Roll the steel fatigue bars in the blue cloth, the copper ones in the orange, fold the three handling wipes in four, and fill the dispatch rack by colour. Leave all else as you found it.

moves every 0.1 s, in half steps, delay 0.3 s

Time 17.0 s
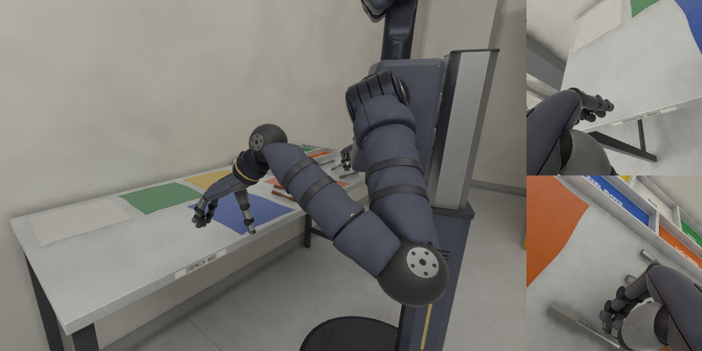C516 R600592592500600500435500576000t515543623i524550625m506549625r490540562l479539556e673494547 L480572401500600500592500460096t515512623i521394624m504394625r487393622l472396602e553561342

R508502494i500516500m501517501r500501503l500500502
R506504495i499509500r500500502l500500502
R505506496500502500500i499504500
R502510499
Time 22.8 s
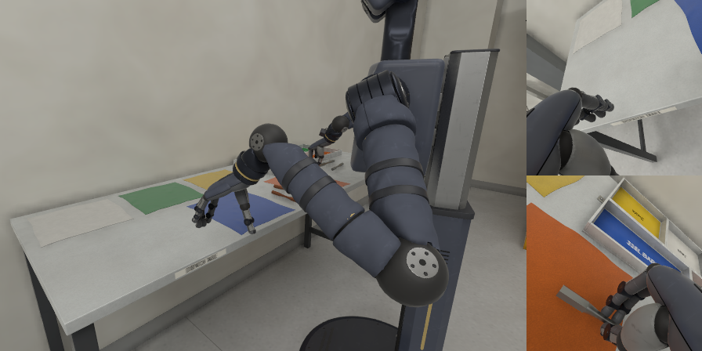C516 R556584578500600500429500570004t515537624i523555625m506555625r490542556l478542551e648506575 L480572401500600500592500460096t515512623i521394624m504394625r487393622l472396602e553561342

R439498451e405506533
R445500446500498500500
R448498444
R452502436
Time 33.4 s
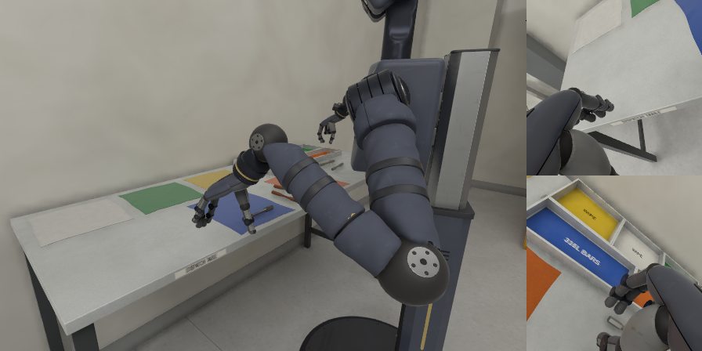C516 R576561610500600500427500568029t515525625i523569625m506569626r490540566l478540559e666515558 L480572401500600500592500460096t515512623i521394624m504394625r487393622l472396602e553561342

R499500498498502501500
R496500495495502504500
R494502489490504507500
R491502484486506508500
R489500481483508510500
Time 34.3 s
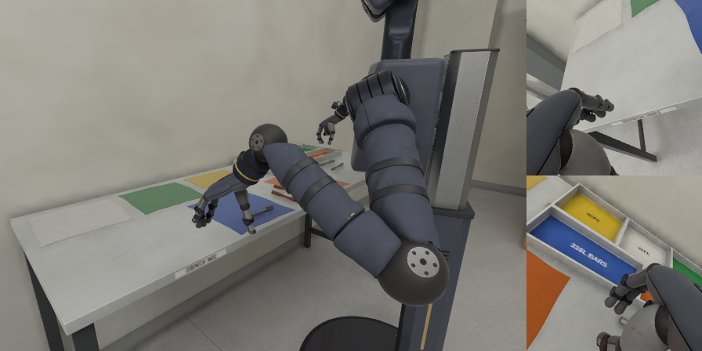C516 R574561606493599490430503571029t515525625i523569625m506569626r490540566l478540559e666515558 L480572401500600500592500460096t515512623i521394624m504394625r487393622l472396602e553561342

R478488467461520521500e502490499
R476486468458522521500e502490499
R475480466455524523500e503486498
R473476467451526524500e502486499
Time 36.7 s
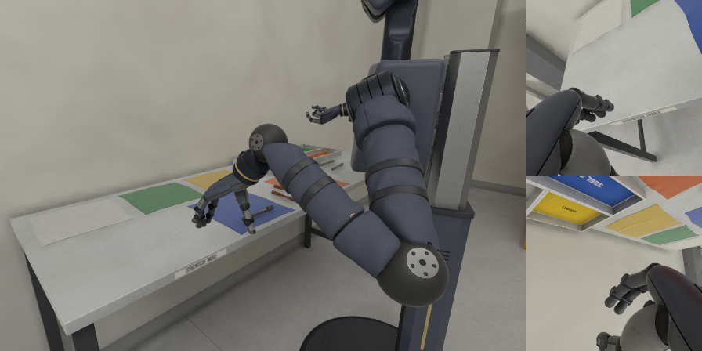C516 R559527622425471559440569458029t515525625i523569625m506569626r490540566l478540559e667494556 L480572401500600500592500460096t515512623i521394624m504394625r487393622l472396602e553561342

R543544531420546527500e492484503
R542546524423546524500e492486503
R541546519428546521500e494486502
R541548515433546520500e494484502
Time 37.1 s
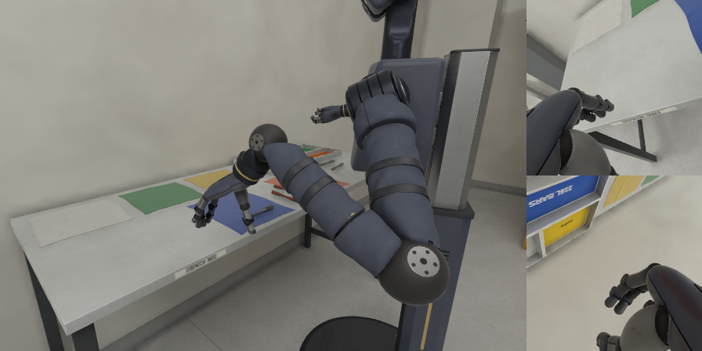C516 R569536633454510588415524453029t515525625i523569625m506569626r490540566l478540559e666489556 L480572401500600500592500460096t515512623i521394624m504394625r487393622l472396602e553561342

R540550510437544519500e490490507
R539550506442542516500e492492506
R538548501446540510500e493490508
R536546498449536508500
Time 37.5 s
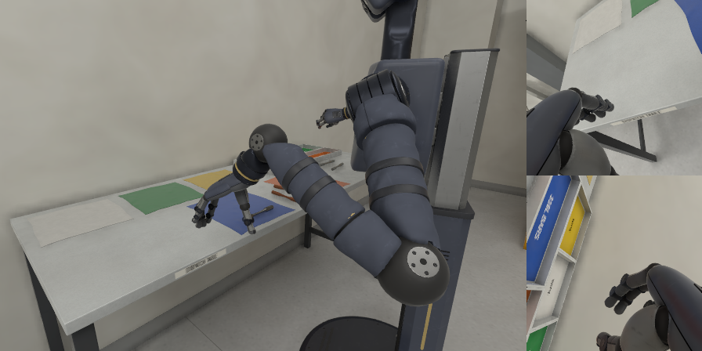C516 R579548638480553582402490482029t515525625i523569625m506569626r490540566l478540559e664485557 L480572401500600500592500460096t515512623i521394624m504394625r487393622l472396602e553561342

R534542495453532507500
R531540492458530504500e488494511
R526536488460526503500e482484513
R520534487464522502500e486488511
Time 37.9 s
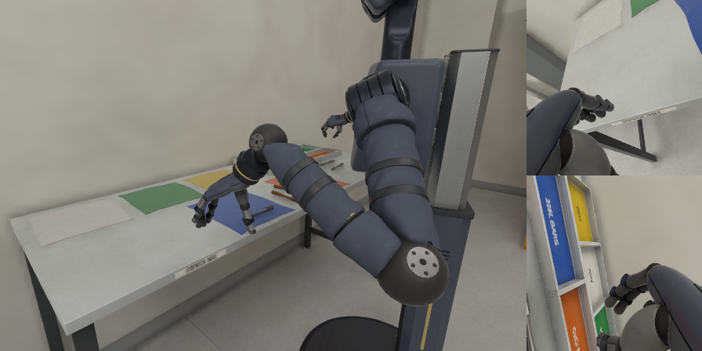C516 R587560637495582557404481518029t515525625i523569625m506569626r490540566l478540559e662484559 L480572401500600500592500460096t515512623i521394624m504394625r487393622l472396602e553561342

R517528485467518502500e490498510
R515522487471516501500e492498509
R512520486474514502500e493500508
R508516487477512502500e493500508
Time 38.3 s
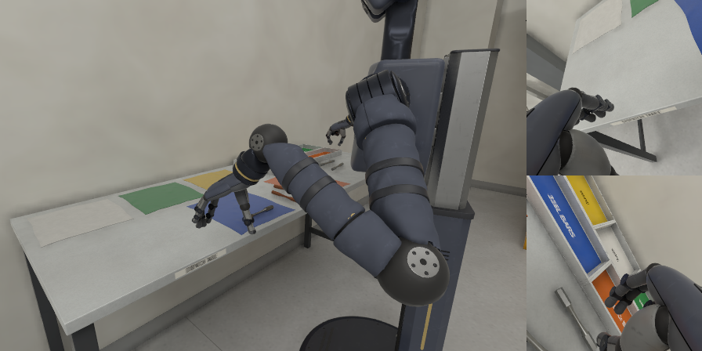C516 R593569634501595531410487542029t515525625i523569625m506569626r490540566l478540559e660483561 L480572401500600500592500460096t515512623i521394624m504394625r487393622l472396602e553561342

R506512488480508503500e494496505
R504508489484506502500e494498505
R501506492488506501500
R501504494493504500500
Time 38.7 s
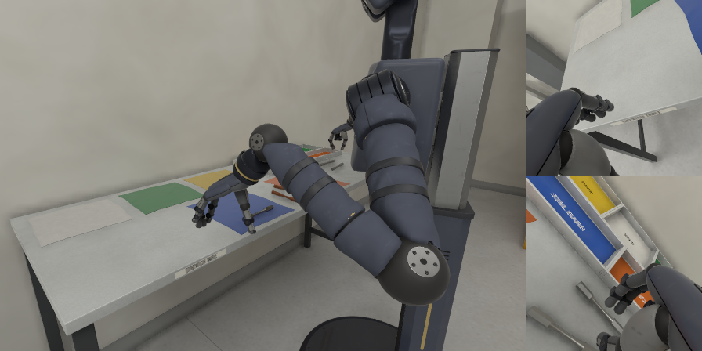C516 R596574630502599510416496553029t515525625i523569625m506569626r490540566l478540559e659483562 L480572401500600500592500460096t515512623i521394624m504394625r487393622l472396602e553561342

R500502497496502501500
R502502499
hold
hold
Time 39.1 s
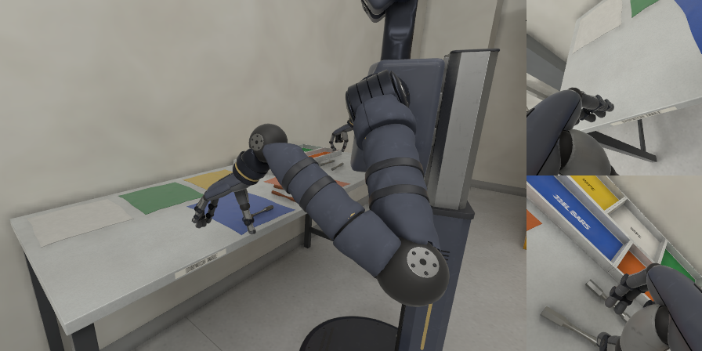C516 R596575627501600501418500557029t515525625i523569625m506569626r490540566l478540559e658483563 L480572401500600500592500460096t515512623i521394624m504394625r487393622l472396602e553561342

R501518502
R500538503
R501552504
R504556505
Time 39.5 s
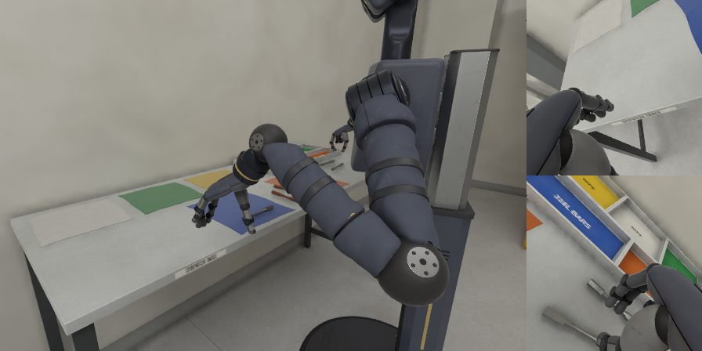C516 R597576627500600500418500557029t515525625i523569625m506569626r490540566l478540559e658483563 L480572401500600500592500460096t515512623i521394624m504394625r487393622l472396602e553561342

R502552503
R501544502
R502534499
R500526500
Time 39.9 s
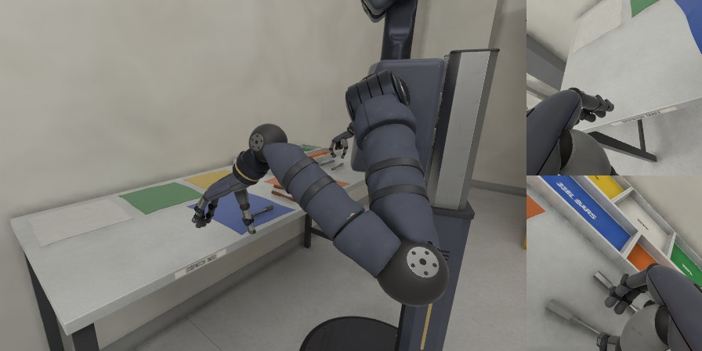C516 R597586628500600500418500557029t515525625i523569625m506569626r490540566l478540559e657490566 L480572401500600500592500460096t515512623i521394624m504394625r487393622l472396602e553561342

R500520500
R502518499
R500514500
R500512500
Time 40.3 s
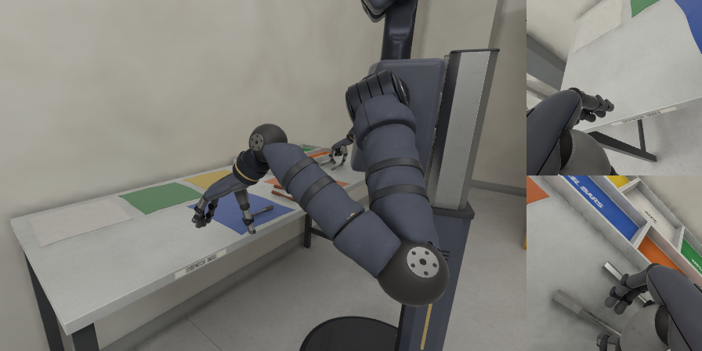C516 R597594628500600500418500557029t515525625i523569625m506569626r490540566l478540559e655495568 L480572401500600500592500460096t515512623i521394624m504394625r487393622l472396602e553561342

hold
hold
hold
R500500500
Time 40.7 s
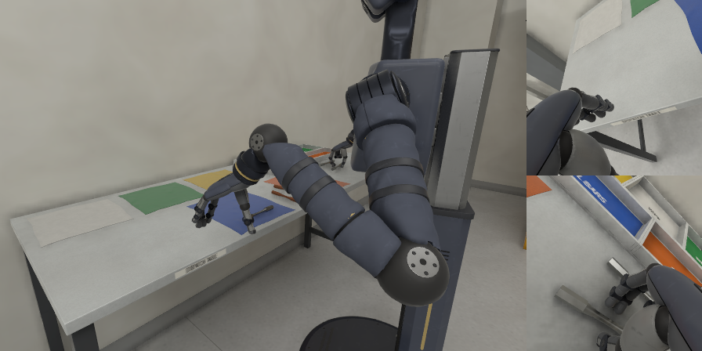C516 R597597628500600500418500557029t515525625i523569625m506569626r490540566l478540559e655497569 L480572401500600500592500460096t515512623i521394624m504394625r487393622l472396602e553561342

hold
Rt500507500i500496500m500494500
hold
Rt500507500i500495500m500494500
Rt500506500i500495500m500494500
Rt500505500i500495500m500494500
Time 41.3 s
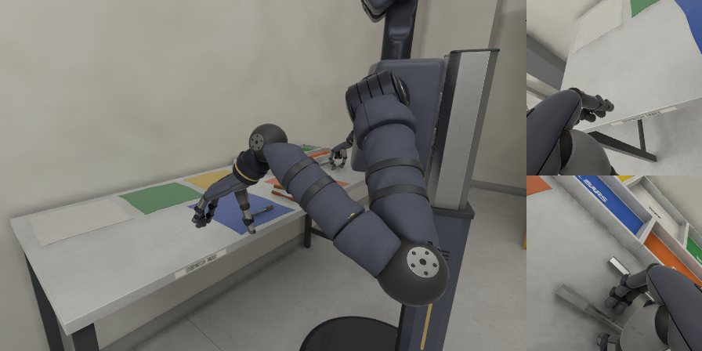C516 R597597628500600500418500557024t515528625i523568625m506566626r490540566l478540559e655497569 L480572401500600500592500460096t515512623i521394624m504394625r487393622l472396602e553561342

Rt500505500i500495500m500494500
Rt500506500i500495500m500494500
Rt500506500i500495500m500496500
Rt500501499i500495500m500499499
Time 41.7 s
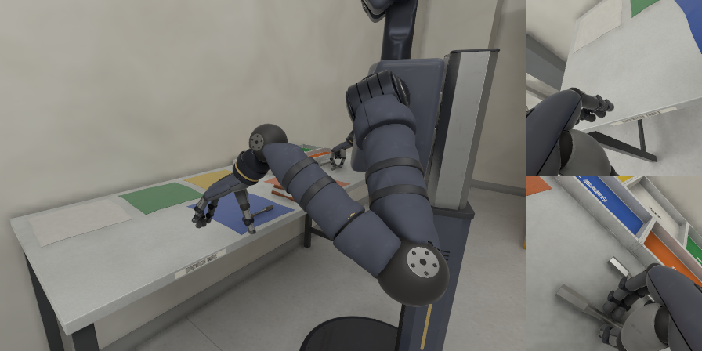C516 R597597628500600500418500557011t515535625i523562625m506559626r490540566l478540559e655497569 L480572401500600500592500460096t515512623i521394624m504394625r487393622l472396602e553561342

Ri500495500
Rt501510497i500498499m500495498
Rt501517495i499496498m499492497r500500498l501500498
Rt502523493i498494497m499490496r500500497
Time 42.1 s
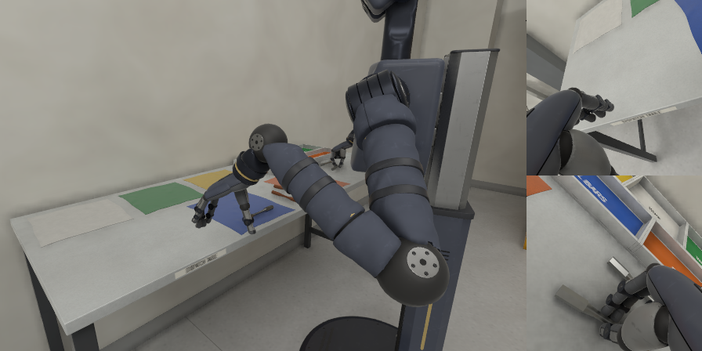C516 R597597628500600500418500557006t515536625i524557626m507557626r490540566l478540559e655497569 L480572401500600500592500460096t515512623i521394624m504394625r487393622l472396602e553561342

Ri498492496m499489495l501500497
Ri498491496r500500497
Rr500500497l500500498
Ri499491497l500500498
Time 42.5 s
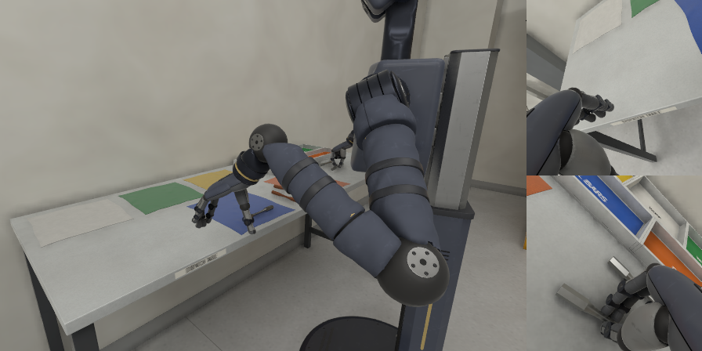C516 R597597628500600500418500557004t515538625i523557626m506557626r490540563l479540557e655497569 L480572401500600500592500460096t515512623i521394624m504394625r487393622l472396602e553561342

Rr500500497l500501498
hold
Rr500501497l500501498
hold
hold
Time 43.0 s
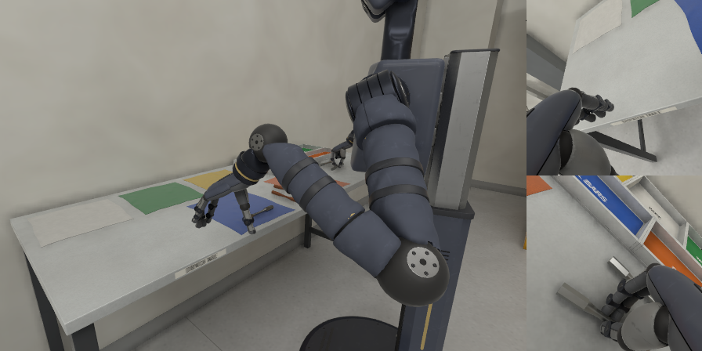C516 R597597628500600500418500557004t515538625i524557625m507557626r491540560l479540554e655497569 L480572401500600500592500460096t515512623i521394624m504394625r487393622l472396602e553561342

Rr499501499l500501498
Re508508494
hold
Rr500501499e514518489
Re518526487
Re516530488
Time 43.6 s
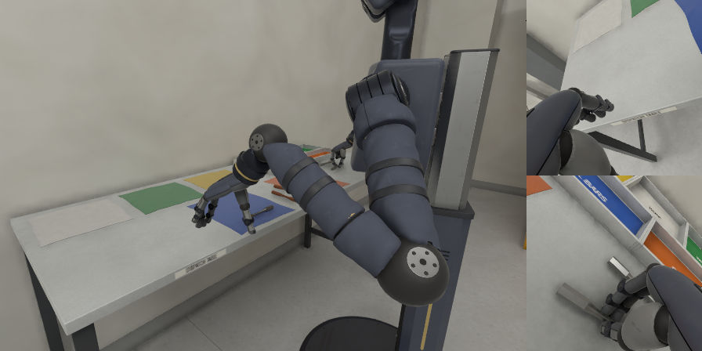C516 R597597628501600500418500557004t515538625i524557625m507557626r490541557l478542551e655498569 L480572401500600500592500460096t515512623i521394624m504394625r487393622l472396602e553561342

Re514528489
Re516526488
R500496500
R499488498
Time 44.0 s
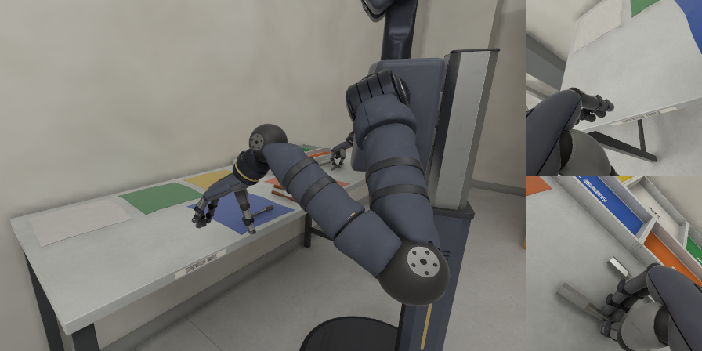C516 R597597628500600500418500557004t515538625i524557625m507557626r490542556l478542551e658503567 L480572401500600500592500460096t515512623i521394624m504394625r487393622l472396602e553561342

R497480500
R496476498
R496476498
R496478498
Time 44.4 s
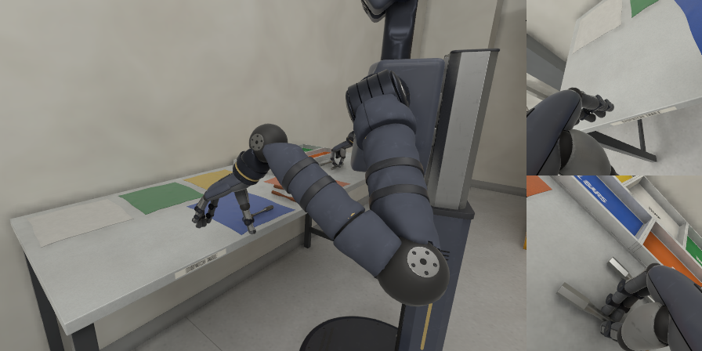C516 R597596628501600500418500557004t515538625i524557625m507557626r490542556l478542551e661505565 L480572401500600500592500460096t515512623i521394624m504394625r487393622l472396602e553561342

R492482496
R486486491
R477488482498502501500e498492501
R468488474
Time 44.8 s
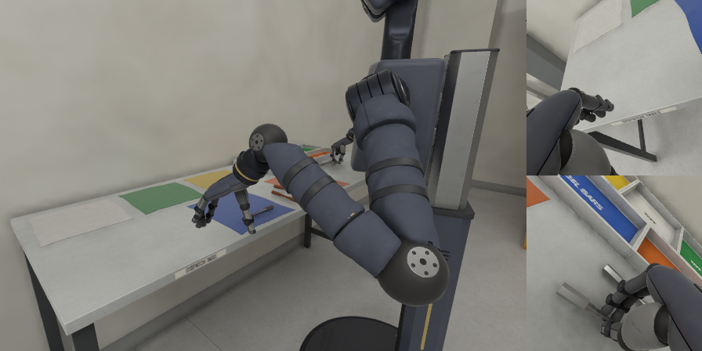C516 R596591628500600500418500557004t515538625i524557625m507557626r490542556l478542551e661503564 L480572401500600500592500460096t515512623i521394624m504394625r487393622l472396602e553561342

R459488465500504500500
R452488458
R444488452500504500500
R438490446500506500500e495502506
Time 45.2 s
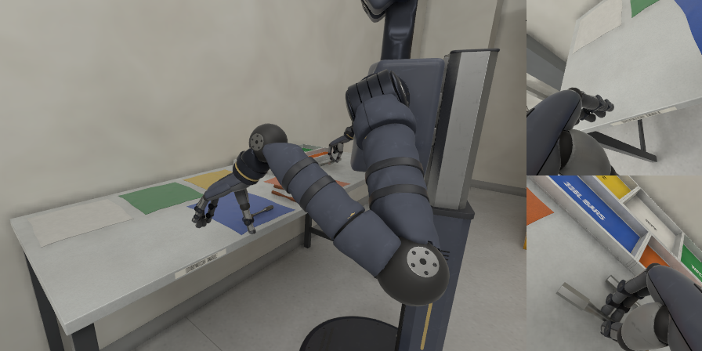C516 R592589624500600499419500558004t515538625i524557625m507557626r490542556l478542551e661501564 L480572401500600500592500460096t515512623i521394624m504394625r487393622l472396602e553561342

R434490442500506500500
R432488441501506502500
R428492436500506500500
R424492431498506501500
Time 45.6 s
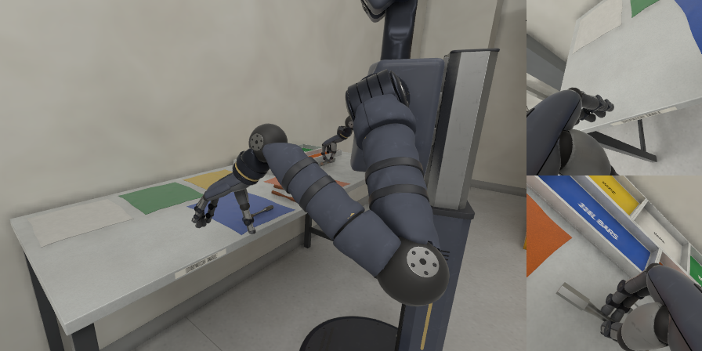C516 R580587614501600500420501561004t515538625i524557625m507557626r490542556l478542551e659497566 L480572401500600500592500460096t515512623i521394624m504394625r487393622l472396602e553561342

R425494429498506501500
R425492429500506500500
R425492429500504500500
R425496429500504500500i498490496r500501500
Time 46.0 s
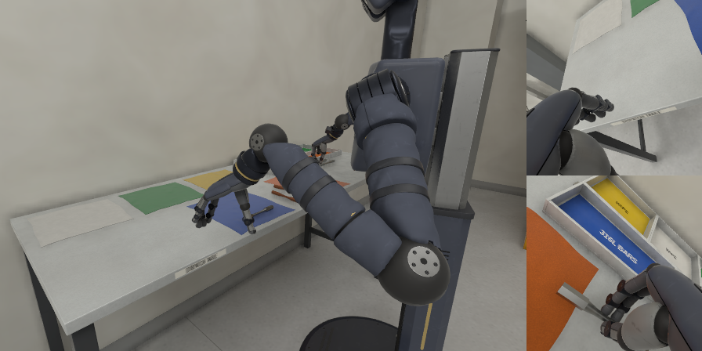C516 R565585600500600500423500564004t515538625i524557625m507557626r490542556l478542551e655502570 L480572401500600500592500460096t515512623i521394624m504394625r487393622l472396602e553561342

R428496429500504500500
R432496431
R437498435500502500500
R442498438
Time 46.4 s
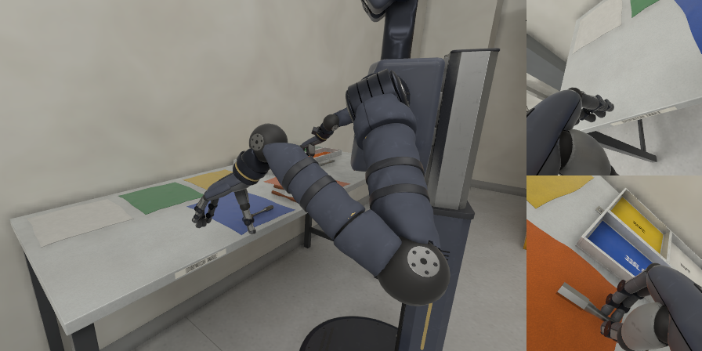C516 R548584585500600500426500567004t515538625i524557625m507557626r490542556l478542551e642506579 L480572401500600500592500460096t515512623i521394624m504394625r487393622l472396602e553561342

R446498440
R448500439e409508518
R450500435e401506511
R451498434e401510504
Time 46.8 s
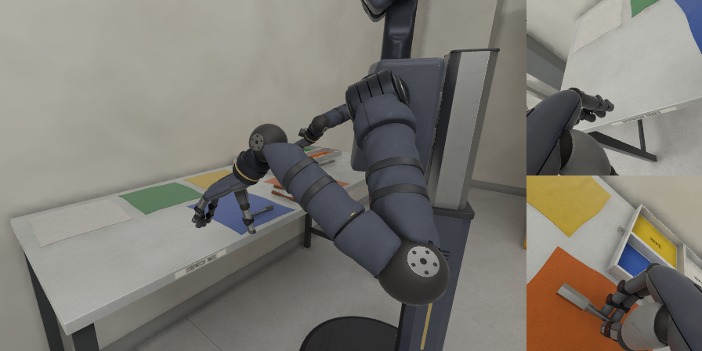C516 R534583570500600500427500568004t515538625i524557625m507557626r490543556l478542551e623510586 L480572401500600500592500460096t515512623i521394624m504394625r487393622l472396602e553561342

R453500430e402514498
R454502427e397512492
R454502424
R456502423
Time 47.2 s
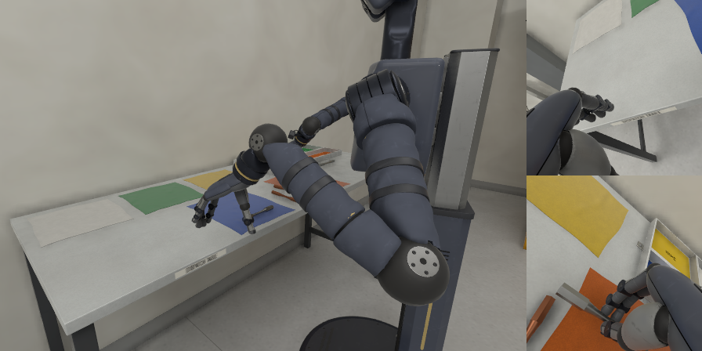C516 R523583557500600500427500568004t515538625i524557625m507557626r490543556l478542551e602512589 L480572401500600500592500460096t515512623i521394624m504394625r487393622l472396602e553561342

R458502419
R461502417
R463502416e402510455
R464502417e405502449
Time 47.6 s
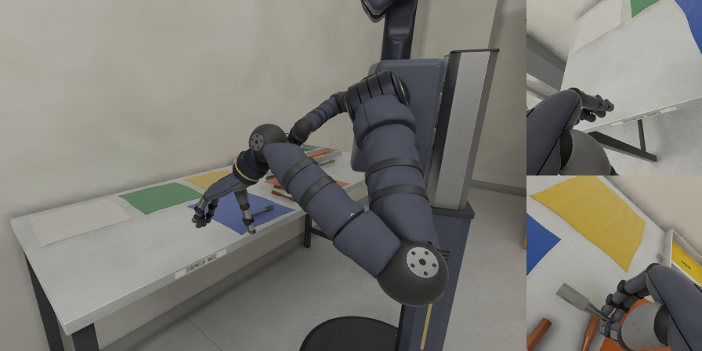C516 R513584540500600500427500568004t515538625i524557625m507557626r490543556l478542551e580515585 L480572401500600500592500460096t515512623i521394624m504394625r487393622l472396602e553561342

R465502419e414508444
R468502419e424516441
R471502424e433516440
R472502429e442516441
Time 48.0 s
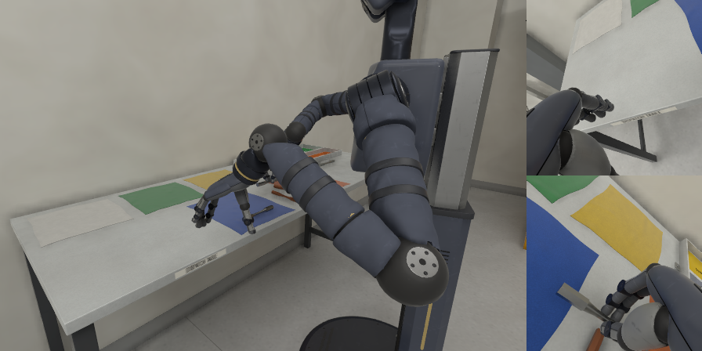C516 R505585522500600500427500568004t515538625i524557625m507557626r490543556l478542551e559518576 L480572401500600500592500460096t515512623i521394624m504394625r487393622l472396602e553561342

R474504432e450514445
R477504435e456516443
R479504441e461514444
R482504446e468512449
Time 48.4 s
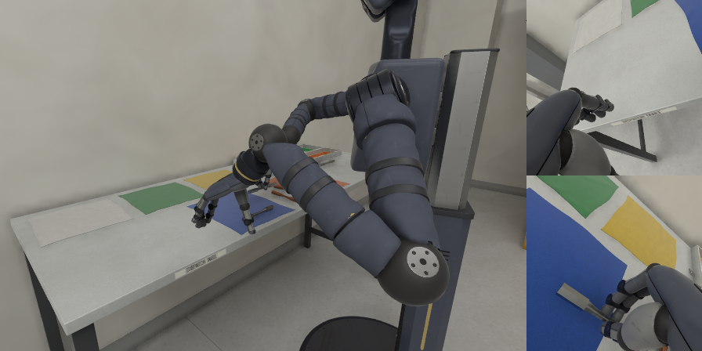C516 R498585505500600500427500568004t515538625i524557625m507557626r490543556l478542551e544522563 L480572401500600500592500460096t515512623i521394624m504394625r487393622l472396602e553561342

R484504452e474508457
R486504458
R489506466
R493506473
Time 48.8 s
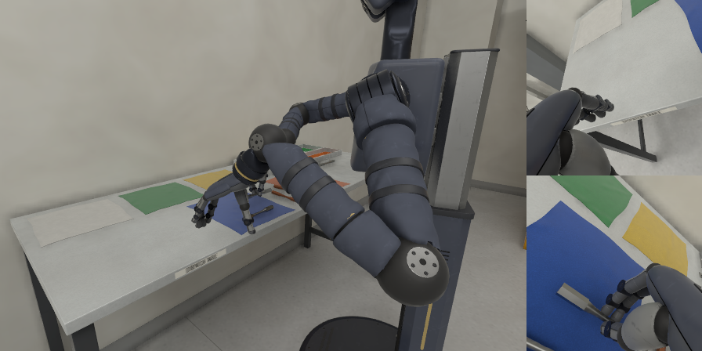C516 R494587492500600500427500568004t515538625i524557625m507557626r490543556l478542551e535525551 L480572401500600500592500460096t515512623i521394624m504394625r487393622l472396602e553561342

R497508482
R499510488
R498514491
R497514492
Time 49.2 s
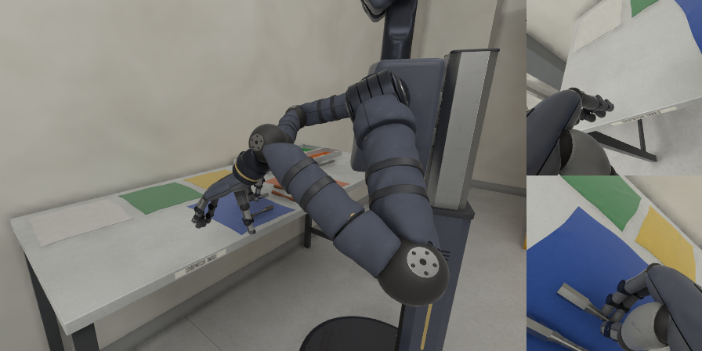C516 R491588484500600500427500568004t515538625i524557625m507557626r490543556l478542551e531527544 L480572401500600500592500460096t515512623i521394624m504394625r487393622l472396602e553561342

R497514492
R498514494
R500510497
hold
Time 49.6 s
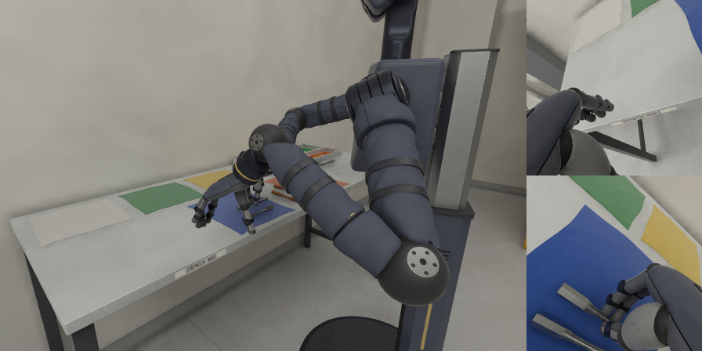C516 R491591482500600500427500568004t515538625i524557625m507557626r490543556l478542551e531529541 L480572401500600500592500460096t515512623i521394624m504394625r487393622l472396602e553561342

hold
R502502499
R502508499
R502512499
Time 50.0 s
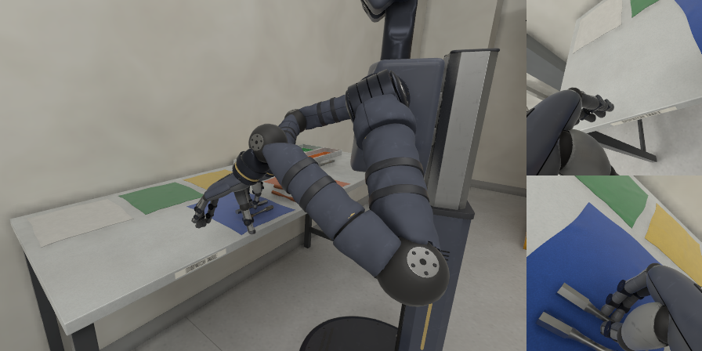C516 R490593481500600500427500568004t515538625i524557625m507557626r490543556l478542551e531530540 L480572401500600500592500460096t515512623i521394624m504394625r487393622l472396602e553561342

R503512500
R503510500
R501508502e499498498
R500504500
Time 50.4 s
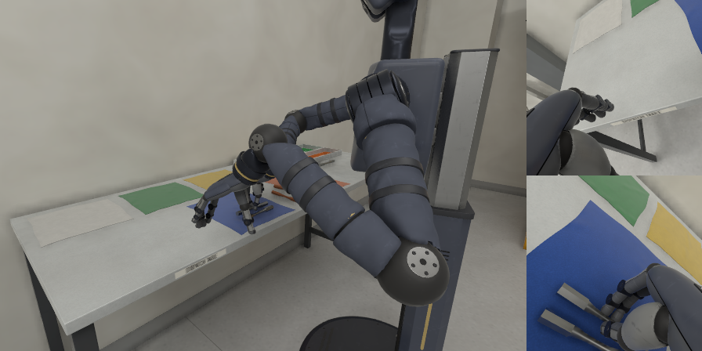C516 R491595481500600500427500568004t515538625i524557625m507557626r490543556l478542551e531531540 L480572401500600500592500460096t515512623i521394624m504394625r487393622l472396602e553561342

hold
R500500500
hold
Rt502515495i498492498m499492497
